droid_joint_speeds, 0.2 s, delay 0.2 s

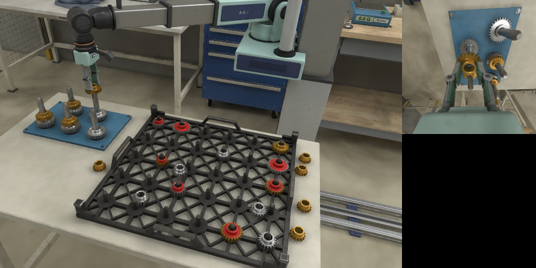R joints -47 93 171 171 0 -94 47, 600 580 163, 0 0 -100, 0 100 0, 32. Torso joints 655. Base. Camera -51 1482 736, 20 -77 -60, -96 -28 4

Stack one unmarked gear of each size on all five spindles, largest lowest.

[0.00, -0.11, -0.002, -0.001, 0.00, 0.11, 0.00, 0.83, 0.000, 0.000, 0.000, 0.00]
